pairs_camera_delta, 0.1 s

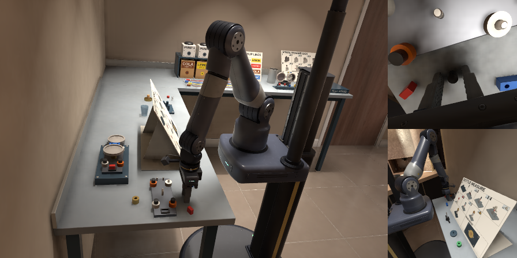R -29 242 1036, -11 90 43, -20 -44 88, 32. Base. Camera 676, 11 -90 -43

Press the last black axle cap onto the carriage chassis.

position x=+0 y=+0 z=+0 rotation rx=-0.4 ry=-0.1 rz=+0.1 grip=-32 | base forward=+0 left=+0 turn_left=+0.0
